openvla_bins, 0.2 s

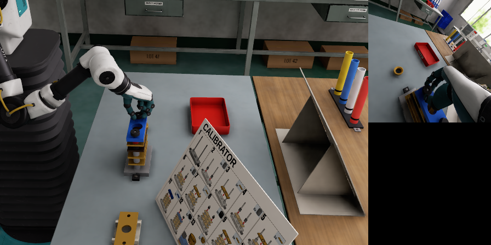R -146 -26 1261, -3 81 59, 83 -30 46, 16, tips 13 30 124, 25 64 126, 3 60 124, -10 43 56, -22 42 51. Base. Camera 1683, 3 -81 -58

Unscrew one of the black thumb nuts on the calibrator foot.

128 129 128 128 105 110 5 128 128 128 128 128 128 128 128 128 128 128 128 128 128 128 128 128 128
